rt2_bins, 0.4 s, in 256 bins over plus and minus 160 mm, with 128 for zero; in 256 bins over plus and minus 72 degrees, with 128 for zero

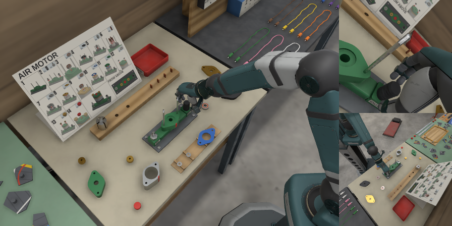R 425 -437 66, -1 -5 -100, 66 -75 3, 43, tips 15 18 124, 21 76 125, 4 76 125. Base. Camera 514 238 964, -2 -58 -82, -100 3 0

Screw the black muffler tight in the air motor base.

0 128 129 128 126 130 132 185 128 133 128 128 123 128 128 123 128 128 128 128
